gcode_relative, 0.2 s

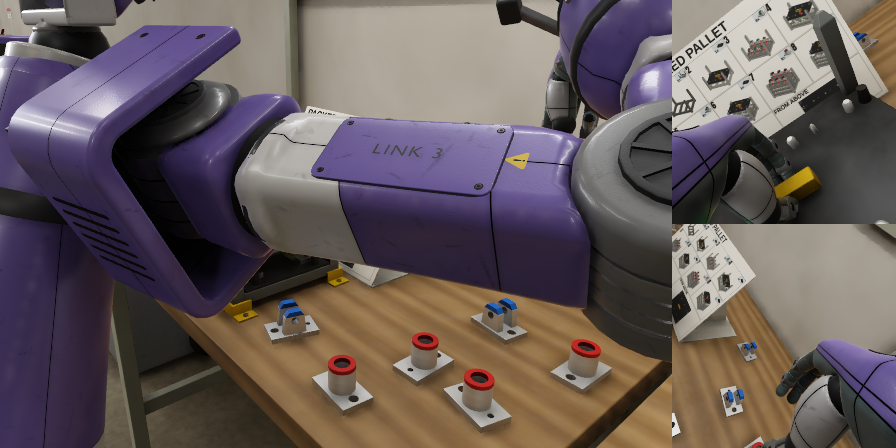R 404 -372 305, -1 0 -100, 96 29 -1, 47, tips 15 16 125, 24 78 126, 7 78 126, -10 41 66. L 450 182 110, 3 -2 -100, -97 25 -3, 11, tips 14 -35 124, 23 -60 125, 6 -61 125, -10 -43 55. Base. Camera -201 -508 451, 75 55 -36, 59 -81 0

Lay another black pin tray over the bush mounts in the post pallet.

T1 G91 G1 X0.0 Y0.0 Z0.0 A0.0 B0.0 C0.0 S47.2
T2 G91 G1 X0.4 Y0.2 Z-3.6 A0.0 B0.0 C0.0 S0.0
